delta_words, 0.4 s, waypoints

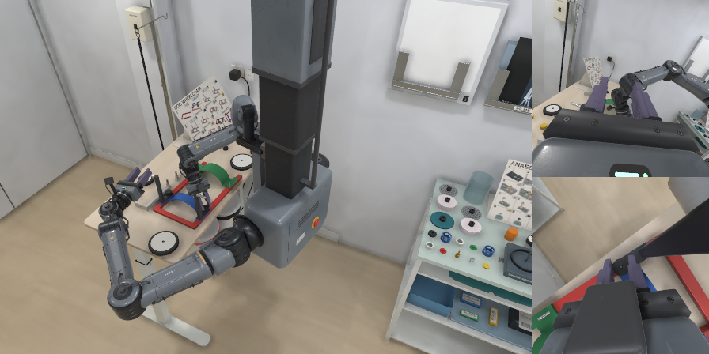R -285 1291 1275, 31 86 -40, -79 0 -61, 29. L -483 986 1160, 35 -13 93, 92 -16 -36, 43. Base. Camera 2228, 0 66 75, 100 1 0

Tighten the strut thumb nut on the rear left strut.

R down 1 near 1 cw 9 close 6 L right 0 tipaway 0 B500500500
